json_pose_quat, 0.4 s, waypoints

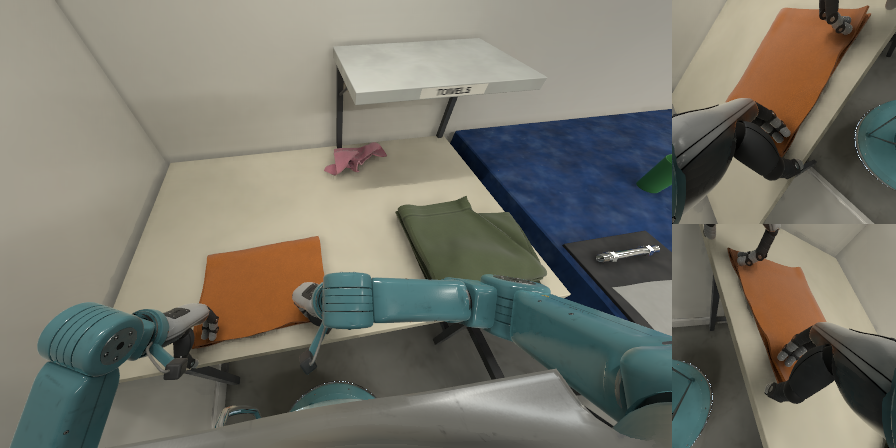R 298 8 33, -16 -11 -98, 79 58 -19, 40, tips 15 19 124, 21 74 125, 4 75 125. L 275 239 37, -33 8 -94, -91 23 34, 40, tips 15 -19 124, 21 -74 125, 4 -75 125. Base. Head -8 52. Camera 141 -10 560, 61 -8 -79, -14 -99 0
{"right": {"position": [0.298, 0.008, 0.033], "rotation": [0.044, -0.452, -0.887, 0.086], "gripper": 0.040, "thumb": [0.015, 0.019, 0.124], "index": [0.021, 0.074, 0.125], "middle": [0.004, 0.075, 0.125]}, "left": {"position": [0.275, 0.239, 0.037], "rotation": [0.107, 0.606, -0.776, -0.137], "gripper": 0.040, "thumb": [0.015, -0.019, 0.124], "index": [0.021, -0.074, 0.125], "middle": [0.004, -0.075, 0.125]}, "base": [0.000, 0.000, 0.000], "head": [-0.139, 0.909]}

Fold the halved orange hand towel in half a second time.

{"right": {"position": [0.336, 0.038, 0.071], "rotation": [0.021, -0.361, -0.931, 0.047], "gripper": 0.046, "thumb": [0.015, 0.016, 0.124], "index": [0.021, 0.077, 0.125], "middle": [0.004, 0.078, 0.125]}, "left": {"position": [0.370, 0.232, 0.077], "rotation": [0.043, 0.442, -0.893, -0.080], "gripper": 0.046, "thumb": [0.015, -0.016, 0.124], "index": [0.021, -0.077, 0.125], "middle": [0.004, -0.078, 0.125]}}
